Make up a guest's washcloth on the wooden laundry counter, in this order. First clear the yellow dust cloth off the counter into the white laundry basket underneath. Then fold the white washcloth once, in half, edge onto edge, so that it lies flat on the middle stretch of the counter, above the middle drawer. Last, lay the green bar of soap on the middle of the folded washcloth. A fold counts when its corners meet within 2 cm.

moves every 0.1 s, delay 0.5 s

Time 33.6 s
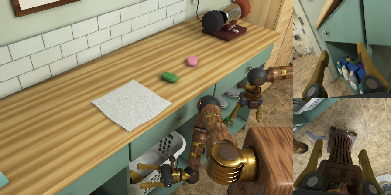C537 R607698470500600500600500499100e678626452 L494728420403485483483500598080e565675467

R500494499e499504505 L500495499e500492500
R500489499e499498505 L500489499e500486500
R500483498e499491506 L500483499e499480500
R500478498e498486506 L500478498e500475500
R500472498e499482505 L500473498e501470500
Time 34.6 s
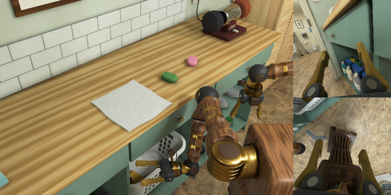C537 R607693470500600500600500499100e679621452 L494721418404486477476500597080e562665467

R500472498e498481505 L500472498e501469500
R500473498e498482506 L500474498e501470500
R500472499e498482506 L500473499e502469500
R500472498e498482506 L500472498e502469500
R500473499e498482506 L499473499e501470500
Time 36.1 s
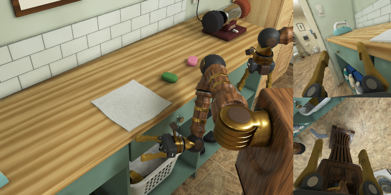C537 R607657470500600500600500499100e679586451 L494684418404486477476500597080e563629467

R500477498e498485507 L500478499e501473500
R500482499e497488508 L500483499e500478500
R500488498e497495508 L500489498
hold
R500498498 L500498498
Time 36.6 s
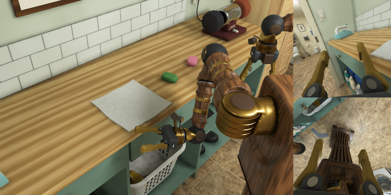C537 R607645470500600500600500499100e679574451 L493673418404486477476500597080e563618467

hold
hold
hold
hold
L499499498501499500500
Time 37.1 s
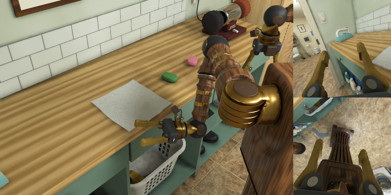C537 R607638470500600500600500499100e679566452 L494666418404486477476500597080e562612467

L499497496502498502500
L498493493504495505500
L497488489506491508500
L497483485509487511500e492488499
L498480481512483514500e492486499
L501479477515479517500e491484499
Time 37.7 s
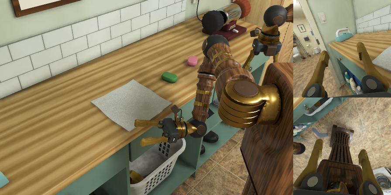C537 R607638470500600500600500499100e679567452 L494666418404486476476500597080e562611467

L504479474518475519500e486481498
L509482472521471521500e483480497
L514487471523467522500e481479496
L520493473525464523500e480478495
L525501478527461523500e476479493
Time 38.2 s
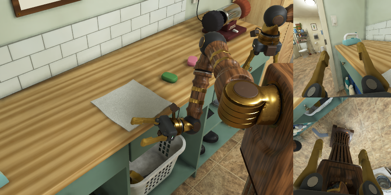C537 R607638470500600500600500499100e679567452 L493660413412476458461483591080e559608467

L529509486529459523500e476479492
L530518496531457522500e474480490
L530525507532456521500e475480489
L526530521534455520500e475482488
L520533535535455519500e475483487
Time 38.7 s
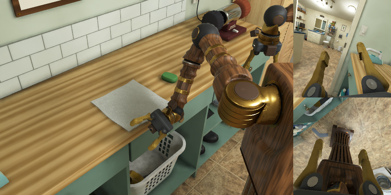C537 R607638470500600500600500499100e679567452 L498654402451475417438442553080e552600465

L511532548536456517500e475484486
L502529559537458515500e476487486
L492523567537459514500e477487485
L482515571537461513500e478489485
L473507573536464512500e479491485
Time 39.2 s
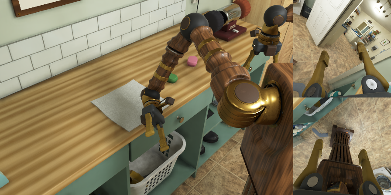C537 R607638470500600500600500499100e679567452 L510663404515515402451415479080e540590461

L467499571534467510500e481493486
L463491567532471509500e483495488
L460485560530474508500e485497489
L460481552527477507500e487499491
L463480543523480506500e489501492
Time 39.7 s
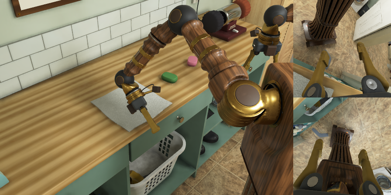C537 R607638470500600500600500499100e679567452 L509674432555566449501438421080e529581453

L468480534520484505500e491502495
L474482526516488504500e494503497
L480486518512491503500e496504500
L487491511507494502500
L494495504504497501500
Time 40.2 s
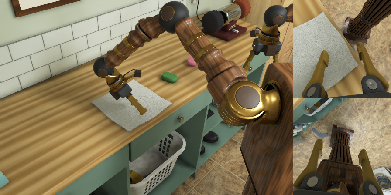C537 R607638470500600500600500499100e679567452 L492669459555583506541480411080e521576446

hold
hold
L500499498
hold
L500501499
